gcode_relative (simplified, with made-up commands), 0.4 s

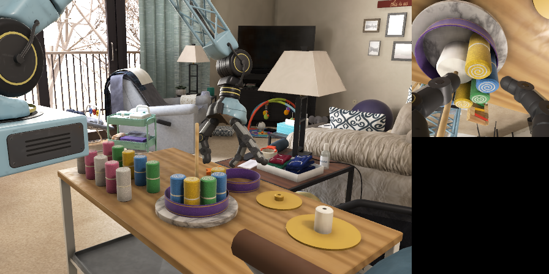R 608 -109 150, -33 -9 -94, 26 -97 1, 57, tips 0 -41 176, 30 122 160, 0 39 178, -30 125 157. Camera -226 -736 473, 75 61 -24, 64 -77 1

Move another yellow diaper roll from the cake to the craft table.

G91 G1 X-0.7 Y2.7 Z-25.5 A0.0 B0.0 C0.0 S57.8
